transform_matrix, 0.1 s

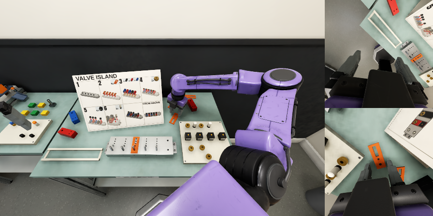R 449 -366 50, 0 0 -100, 94 35 0, 44. L 514 225 295, 0 0 -100, 0 -100 0, 94. Base. Head -34 49. Camera 115 -44 605, 55 -37 -75, -56 -83 0
right matrix: -0.352 0.936 -0.004 0.449 0.936 0.352 0.001 -0.366 0.002 -0.004 -1.000 0.050; gripper: 0.044
left matrix: 1.000 0.000 0.000 0.514 0.000 -1.000 0.000 0.225 0.000 0.000 -1.000 0.295; gripper: 0.094
base: 0.000 0.000 0.000
head: -0.600 0.849

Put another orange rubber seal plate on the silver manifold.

right matrix: -0.457 0.889 0.000 0.448 0.889 0.457 -0.001 -0.366 -0.001 -0.001 -1.000 0.027
left matrix: 1.000 0.000 0.000 0.514 0.000 -1.000 -0.001 0.225 0.000 0.001 -1.000 0.295
head: -0.597 0.847
